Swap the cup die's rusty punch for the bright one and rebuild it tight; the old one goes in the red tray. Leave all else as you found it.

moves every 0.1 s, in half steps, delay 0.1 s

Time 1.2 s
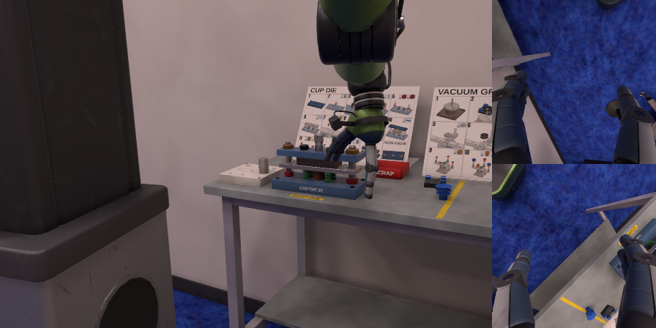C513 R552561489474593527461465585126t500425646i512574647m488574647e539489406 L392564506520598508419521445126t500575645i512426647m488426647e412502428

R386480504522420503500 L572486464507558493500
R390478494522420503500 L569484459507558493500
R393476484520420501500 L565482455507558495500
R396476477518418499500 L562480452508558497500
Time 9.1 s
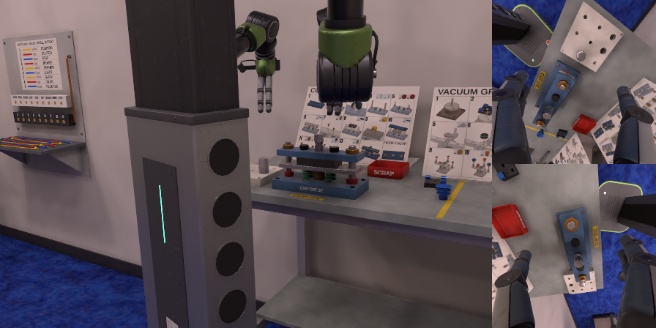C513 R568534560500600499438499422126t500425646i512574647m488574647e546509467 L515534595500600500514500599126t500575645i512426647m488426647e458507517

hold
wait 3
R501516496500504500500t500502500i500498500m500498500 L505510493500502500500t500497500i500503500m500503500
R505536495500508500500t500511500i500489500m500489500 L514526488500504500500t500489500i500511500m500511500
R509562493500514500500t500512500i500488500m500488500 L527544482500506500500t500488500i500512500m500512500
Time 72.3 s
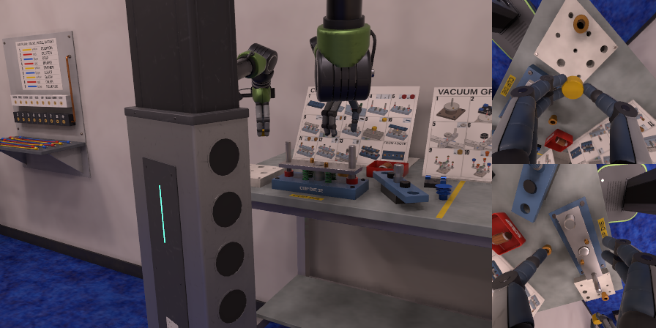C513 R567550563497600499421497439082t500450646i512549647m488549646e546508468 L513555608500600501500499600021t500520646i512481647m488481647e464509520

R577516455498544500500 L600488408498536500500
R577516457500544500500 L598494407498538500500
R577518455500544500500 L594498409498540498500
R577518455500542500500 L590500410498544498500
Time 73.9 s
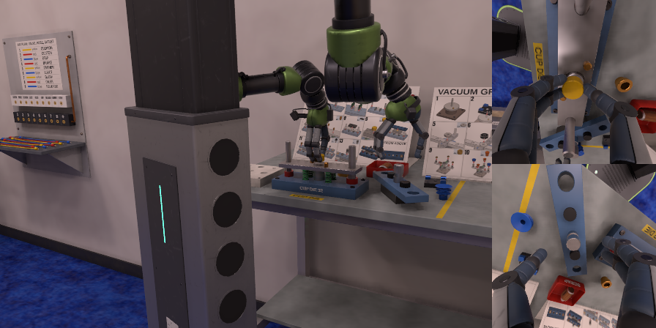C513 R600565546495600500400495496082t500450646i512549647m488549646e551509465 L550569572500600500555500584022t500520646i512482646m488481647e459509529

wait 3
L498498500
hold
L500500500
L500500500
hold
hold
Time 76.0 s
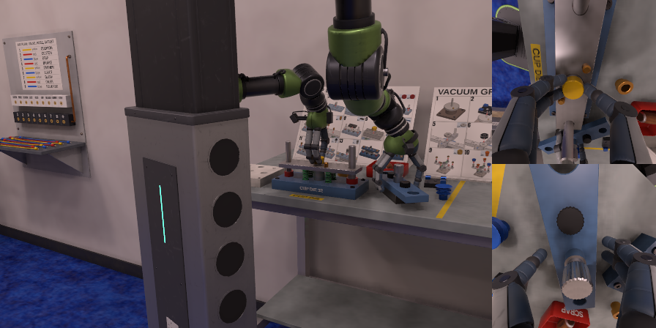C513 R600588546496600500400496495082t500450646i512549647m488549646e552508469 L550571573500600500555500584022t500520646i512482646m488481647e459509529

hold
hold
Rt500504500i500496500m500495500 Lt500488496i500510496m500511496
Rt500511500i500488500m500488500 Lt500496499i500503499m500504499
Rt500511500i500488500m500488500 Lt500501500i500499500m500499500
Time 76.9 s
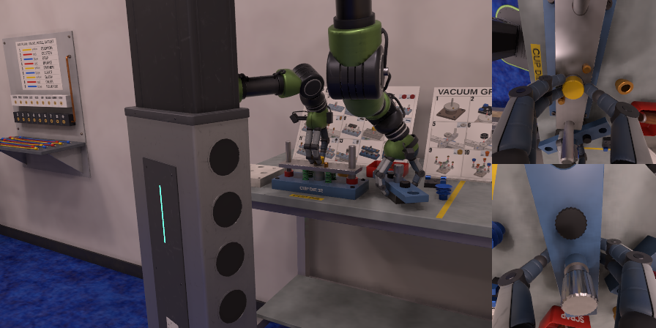C513 R600590546496600500400496495053t500465646i512535647m488535647e553508469 L550571573500600500555500584027t500523646i512479647m488478647e459509529

Rt500522493i500483496m500483496 L500500498t500518499i500481500m500482500
R500500498t500537484i500471490m500471490
Rt500541481i500467488m500467489
Rt500541481i500465488m500465488 Lt500503500
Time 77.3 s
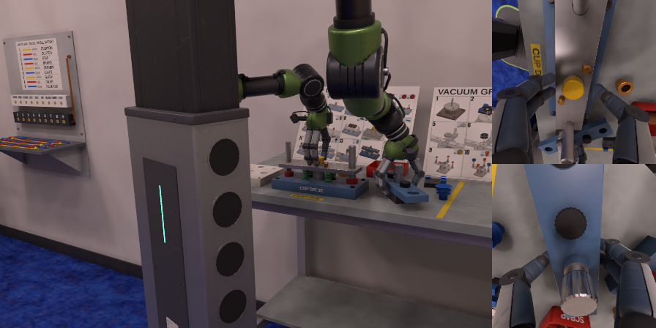C513 R600590546496600500400496495050t500467645i512534647m488534647e553508469 L550572573500600500555500584059t500539646i512463647m488463647e459509529

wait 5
R501496496
hold
L498498498
hold
hold
R498484498 L498488498
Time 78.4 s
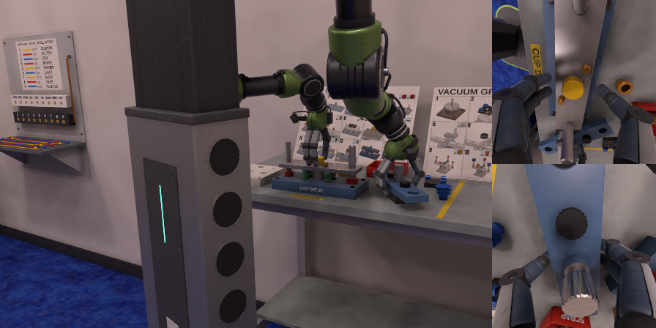C513 R600590546495600500400495495049t500468645i512534647m488534646e553508469 L550571573500600500555500584065t500542646i512459646m488460647e459509529

R498468498 L498474498
R498448498 L500460498
R500424502 L498448498
R500386502 L494432497
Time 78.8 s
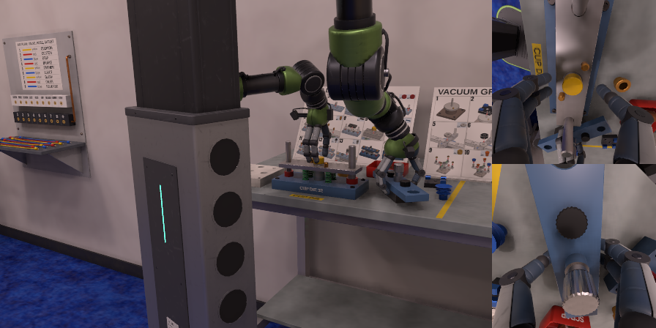C513 R600588546495600499400495495049t500468645i512534647m488534647e552508468 L550568573500600500555500584065t500542646i512459646m488460647e459509529

R498366502 L488418502500498500500t500504500i500496500m500495500
R495352503 L467416515500490500500t500512500i500487500m500487500
R490356503 L445426532500482500500t500520500i500480500m500479500
R476362513500496500500 L422452549500476500500t500524500i500475500m500476500
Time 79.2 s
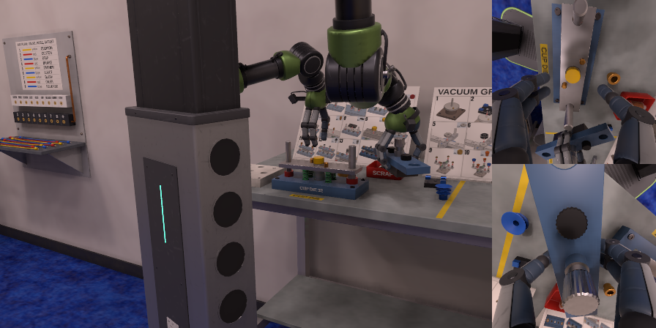C513 R600569546496600500400496495049t500468645i512534647m488534647e551509465 L549555574500600500553500585075t500547646i512455647m488455647e458509528

R461376521500490500500 L404478559502472500500t500521500i500479500m500479500
R450404527500476500500 L396494564502468500500t500513499i500486499m500487499
R443432528500464502500 L394502563502468500500
R439456531500456502500 L396502564502468500500
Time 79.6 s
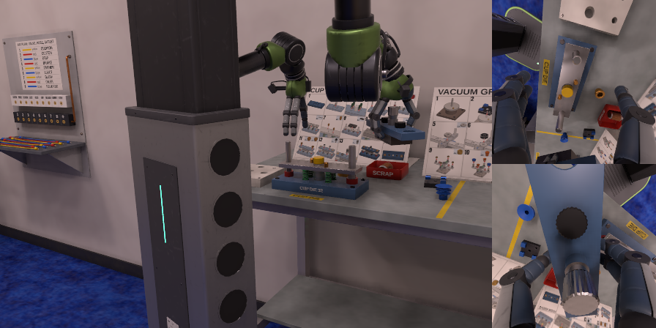C513 R595550549496600500401496490049t500468645i512534647m488534647e550508467 L534550583501600500539500592126t500573646i512427647m488427647e454507522

R435470533500454500500 L400502562502468502500t500501500
R428480538502454500500 L411502556502472502500
R422486539502454500500 L422502547502476502500
R419490541502454502500 L440502536502482500500
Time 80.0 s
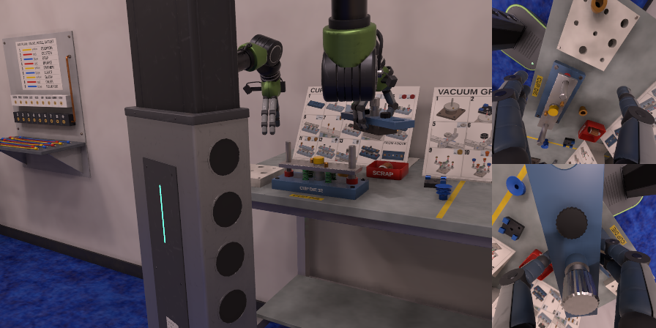C513 R584545555496600498407496464049t500468645i512534647m488534647e549508467 L517550594501600500521500598126t500575645i512426646m488426647e455506514

R419490541500454500500 L456500524502486500500
R417488540500452500500 L474500512
R417488542502452500500
R419488541502454502500
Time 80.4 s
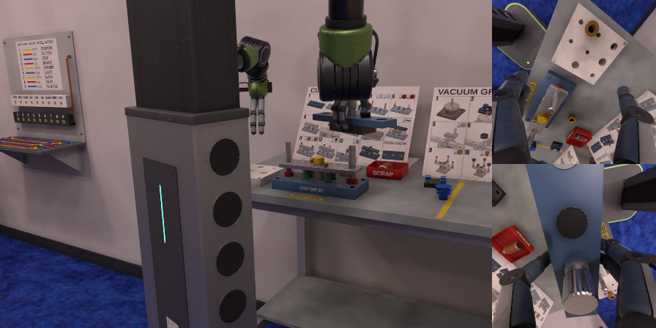C513 R570546562497600497421496439049t500468645i512534647m488534647e547508469 L508550600501600500512500599126t500575645i512426646m488426647e458506511

R424490539502456502500
R435496533500464500500 L499498496
R446504526502472500500
R461516519502482500500
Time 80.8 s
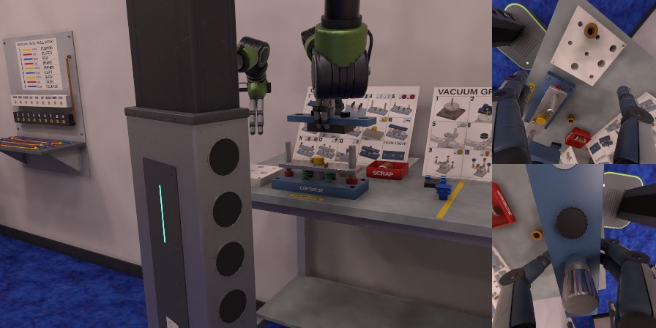C513 R556546569497600496440496420049t500468645i512534647m488534647e545507472 L508550600500600501512499599126t500575645i512426646m488426647e458506511

R472522512
R485514506
hold
hold
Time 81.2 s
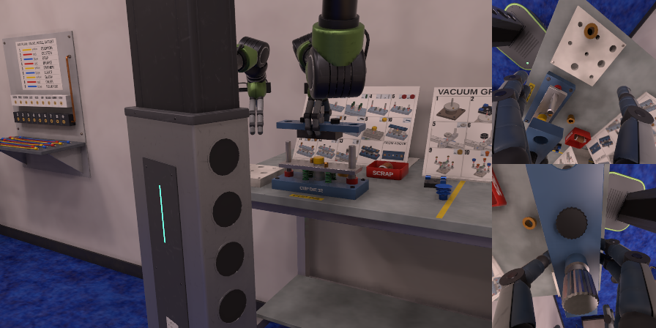C513 R551552572498600497446496416049t500468645i512534647m488534647e544507474 L508550600500600501512499599126t500575645i512426646m488426647e458506511

hold
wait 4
L499498494
hold
R499486494
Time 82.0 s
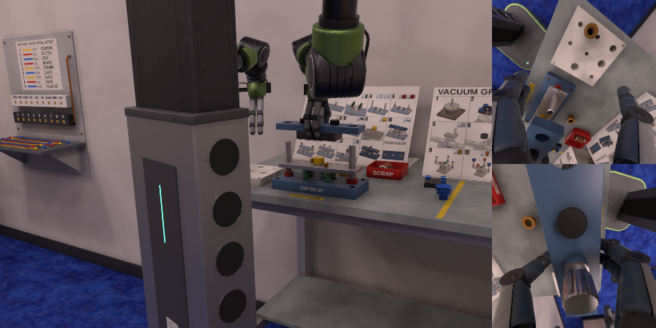C513 R551552573497600497446496416049t500468645i512534647m488534647e544507474 L508550600500600501512499599126t500575645i512426646m488426647e458506510

hold
hold
R498500498
R498512498498502500500
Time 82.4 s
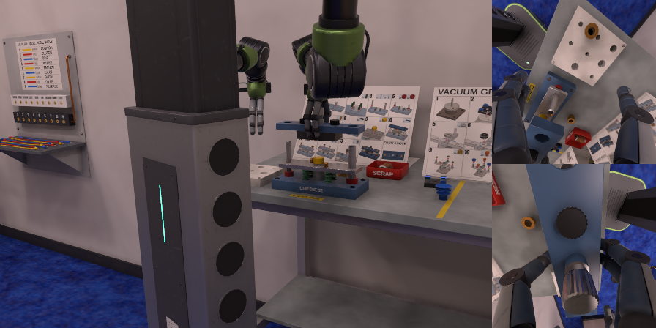C513 R550552572497600497446496416049t500468645i512534647m488534647e544507473 L508550600500600501512499599126t500575645i512426646m488426647e458506510

R499524496
R499528496498502500500
R498528498
R498524498
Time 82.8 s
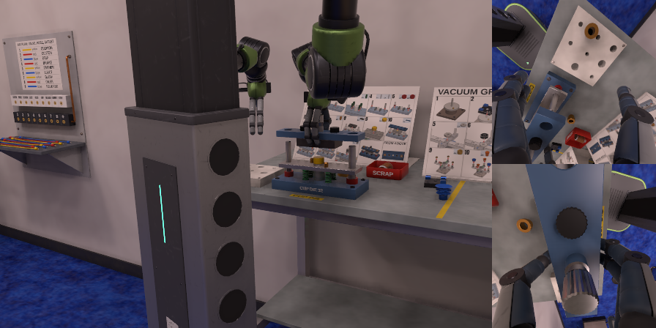C513 R550558572498600496445495417049t500468645i512534647m488534647e544507473 L508550600500600501512499599126t500575645i512426646m488426647e458506510

R498518498
R498512498
R499504496
hold
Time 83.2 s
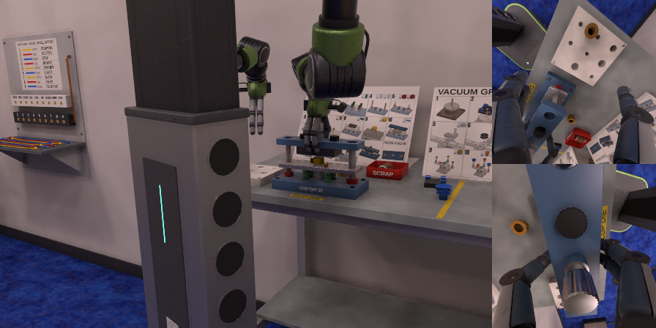C513 R550564572497600496445495417049t500468645i512534647m488534647e544507473 L508550600500600501512499599126t500575645i512426646m488426647e458506510

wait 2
R498488498
R498492498
R498496498500500498500
R498498498
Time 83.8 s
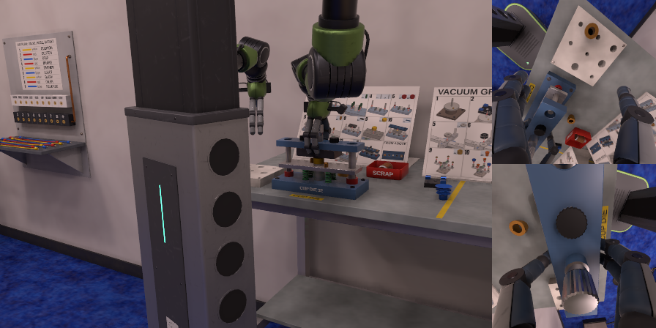C513 R550565572498600496445495417049t500468645i512534647m488534647e544507473 L508550600500600501512499599126t500575645i512426646m488426647e458506510

R498498498
R500498498
R500500498
R500500498
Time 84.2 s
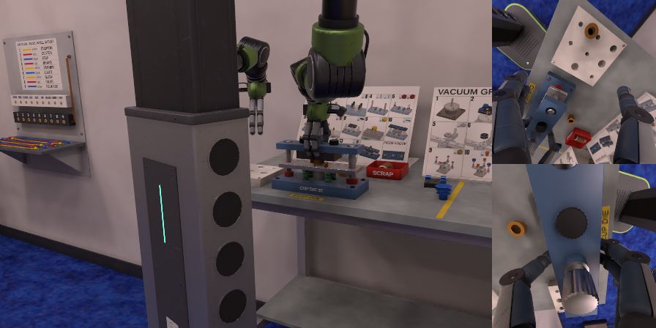C513 R550566572498600496445495417049t500468645i512534647m488534647e543507474 L508550600500600501512499599126t500575645i512426646m488426647e458506510

R500500498
R500500498
R500500498
R499500496
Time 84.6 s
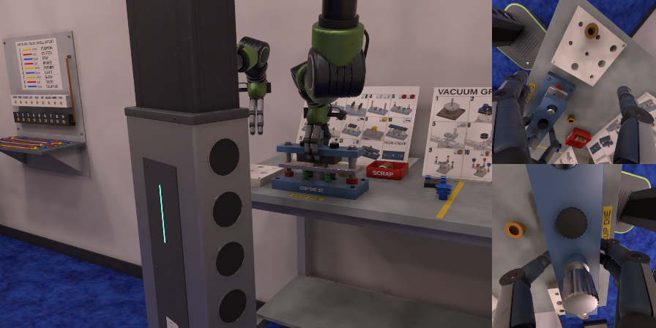C513 R550569573498600496445495417049t500468645i512534647m488534647e544507474 L508550600500600501512499599126t500575645i512426646m488426647e458506510

R499500496
R499500496
R498500498
hold
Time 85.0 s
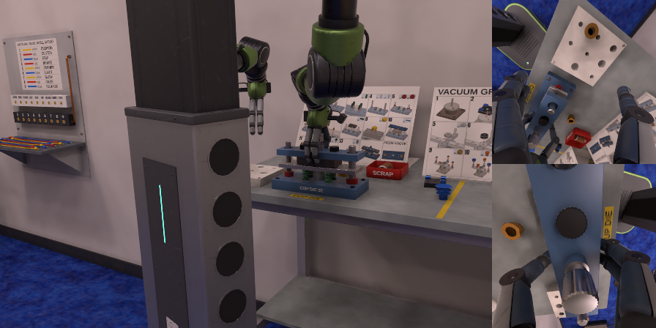C513 R550571572498600496445495417049t500468645i512534647m488534647e544507474 L508550600500600501512499599126t500575645i512426646m488426647e458506510

R500488498t500538482i500466488m500466488
R499492496
hold
Ri500466487
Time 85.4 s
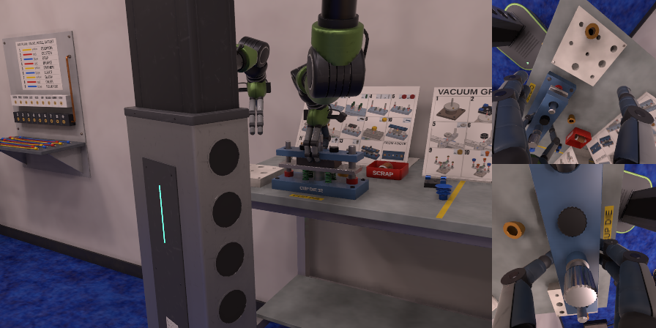C513 R550570573498600496445496417043t500472644i512531647m488531647e544507474 L508550599500600501512499599126t500575645i512426646m488426647e458506510

R499492496
hold
R499488496
hold
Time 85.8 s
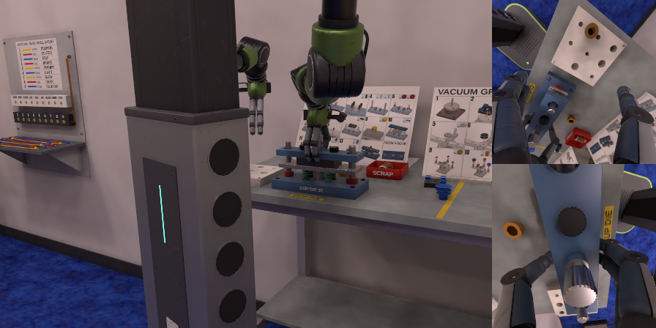C513 R550570573498600496445496417044t500471644i512532647m488532647e544507474 L508550600500600501512499599126t500575645i512426646m488426647e458506510

hold
R500488498
hold
R499488496
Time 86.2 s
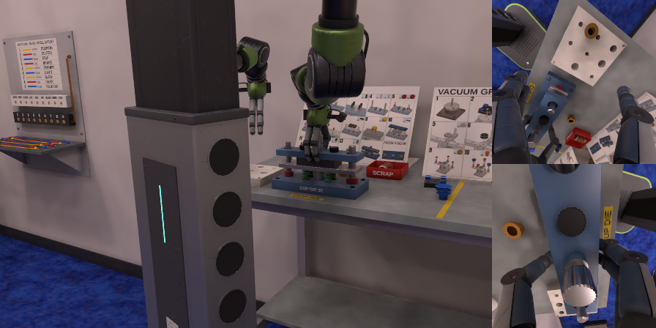C513 R550570572498600496445496417044t500471644i512531647m488531647e543507474 L508550600500600501512499599126t500575645i512426646m488426647e458506510

hold
hold
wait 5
R501498496t500538483i500467489m500467489
Rt500518495i500484497m500484497
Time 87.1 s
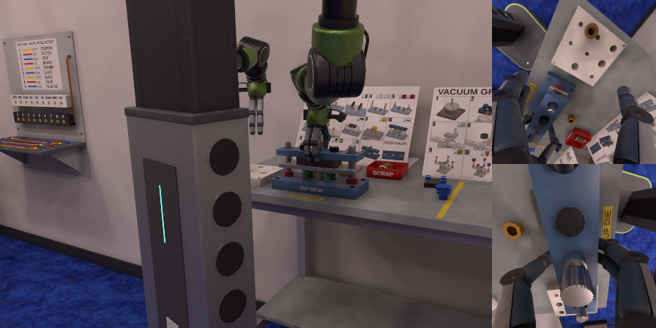C513 R550570572498600496445496417047t500469644i512533647m488533647e543507473 L508550600500600501512499599126t500575645i512426646m488426647e458506510

Rt500499500i500499500m500499500
R499498496t500496500i500503500m500503500
Rt500496500i500504500m500504500
Rt500494500i500505499m500506499
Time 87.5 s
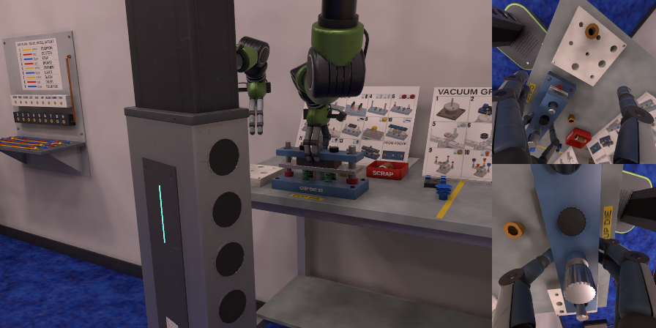C513 R550569572498600496445496417050t500467644i512535648m488534648e544507474 L508550599500600501512499599126t500575645i512426646m488426647e458506510

Rt500484501i500514499m500514499
Rt500484501i500513499m500513499
hold
Rt500496500
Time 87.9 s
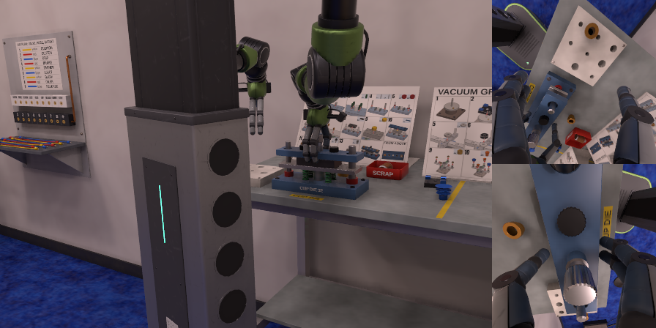C513 R550570572498600496445496417078t500452645i512547647m488547647e544507474 L508550600500600501512499599126t500575645i512426646m488426647e458506511

Rm500501500 Lt500498500i500502500m500502500
R500486498 L490500503500496500500t500490500i500511500m500510500
R500468498 L474504512500488500500t500488500i500513500m500512500
R498440500 L452508523500478500500t500489500i500512500m500511500
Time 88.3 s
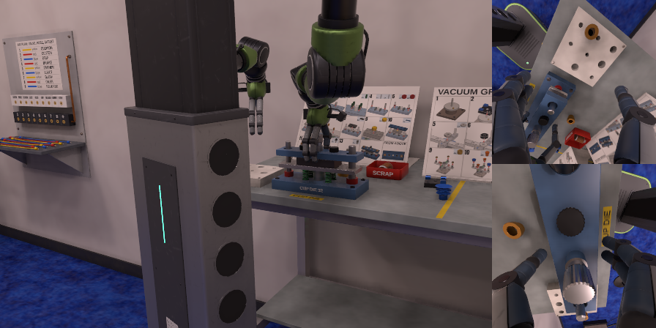C513 R550569572498600496445495417082t500450645i512549647m488549647e544507474 L507551600500600501511499599118t500569646i512433647m488433647e458506510

R498414498 L434512535500468500500t500489500i500511500m500511500
R507398507 L424520539500462500500t500489500i500512500m500511500
R523398522500502500500 L421532541500458500500t500489500i500512500m500511500
R548428545502504498500 L434552535500466502500t500489500i500512500m500511500
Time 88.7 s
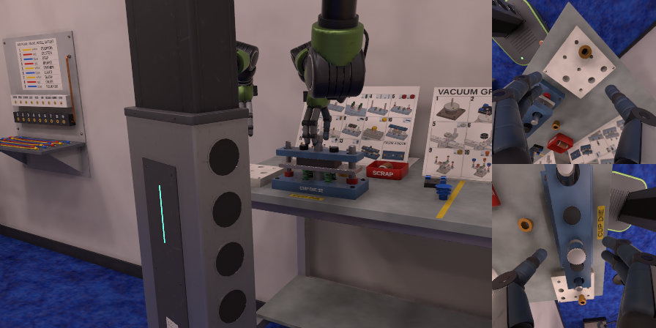C513 R551554573498600496445496417082t500450645i512549647m488549647e544507474 L496554606501600500492500600090t500555646i512448647m488447647e462506509

R573466569504508499500 L452572525502478502500t500489500i500512500m500511500
R587506581504510499500 L472578512t500489500i500511500m500511500
R591534584505512497500t500502500i500498500m500499500 L485568504t500490500i500505500m500505500
R577566570505510497500t500510500i500490500m500490500 L496544499t500495500i500504500m500505500
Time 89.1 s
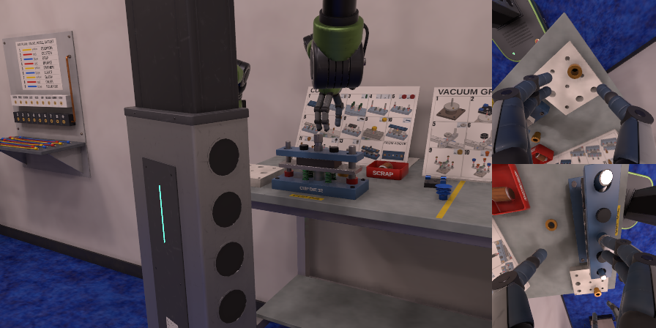C513 R563550585499600498441497419082t500450645i512549647m488549647e546503485 L488566611500600500479500598063t500541646i512461647m488460647e466507510

R559594553t500507500i500495500m500495500 L498522498m500502500
R534610531t500501500i500499500m500499500 Lt500493498i500508499m500508499
R516612512t500504500i500495500m500495500 L499500496t500498500i500501500m500501500
R504596501i500495500m500495500 Lm500501500
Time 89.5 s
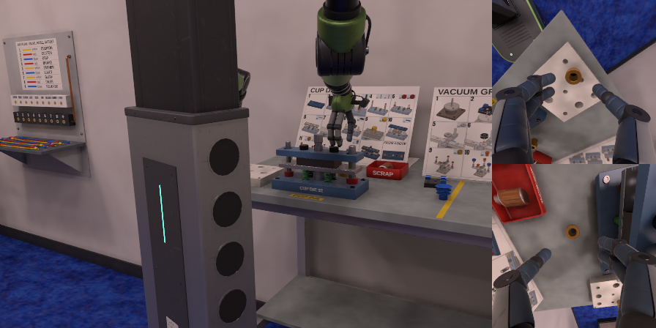C513 R573565595500600499438499421071t500456645i512544647m488544647e550497496 L488570611500600500479500598052t500535645i512466646m488465646e467507510

R499576496i500495500 Lt500503500
R499546496t500512498i500491499m500491499
R499524496t500501500i500499500m500499500 Lt500501500
hold
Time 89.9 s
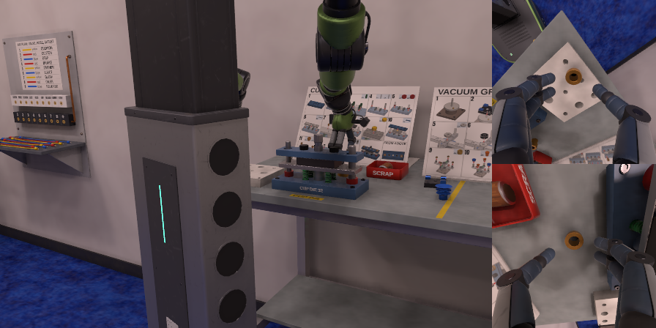C513 R573578595500600499438499421053t500465645i512535646m488536646e551495500 L488570611500600500479499598055t500537645i512465647m488465647e467507510

Rm500502500
Ri500501500m500501500
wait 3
R500498500 L500498498
hold
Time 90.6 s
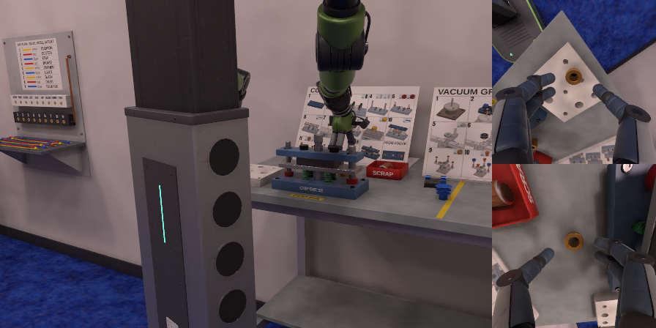C513 R573578595500600500438500421059t500461645i512537646m488537647e551495500 L488570611500600500479500598055t500537645i512465647m488465647e467507510

hold
L500498498
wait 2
R500512498t500501500i500499500m500499500 L500514498t500498500i500501500m500501500
R501526496502498500500t500506499i500495499m500495499 L500528498t500493499i500505499m500505499
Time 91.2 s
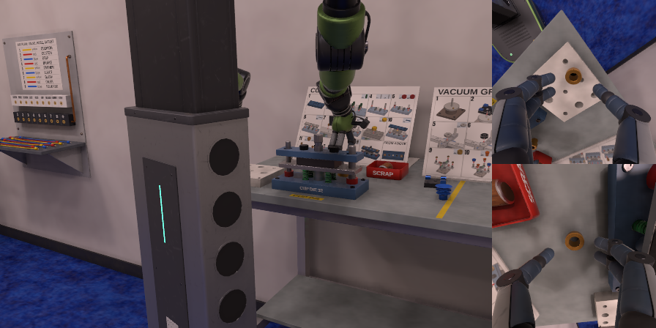C513 R573578595500600499438500421059t500461645i512537646m488537647e551495500 L488570611500600500479500598055t500537645i512465647m488465647e467507511

R501532496t500503500i500497500m500497500 L500536500t500496500i500503500m500503500
R501528496t500499500i500500501m500501500 L500534500t500501500i500499500m500499500
R501524496i500502501m500502501 L500528500i500498500m500498500
R499522496t500498500 L500524498
